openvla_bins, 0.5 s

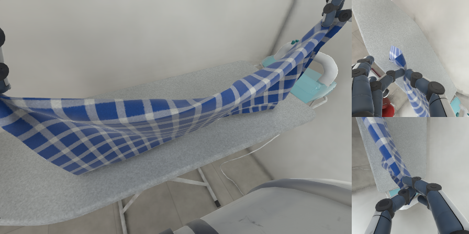R 302 -190 303, -20 20 96, -33 -94 13, 0, tips 0 1 143, 23 -6 144, 0 17 148, -23 21 145. L -188 -36 167, -19 20 96, 34 -90 26, 0, tips 0 -2 143, 23 -77 146, 0 -18 146, -23 -77 145. Camera 1262, 0 -66 -75

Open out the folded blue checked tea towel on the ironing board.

128 128 128 128 128 128 0 128 128 128 128 128 128 128 128 128 128 128 128 128 128 128 128 128 128 0 128 128 128 128 128 128 128 128 128 128 128 128
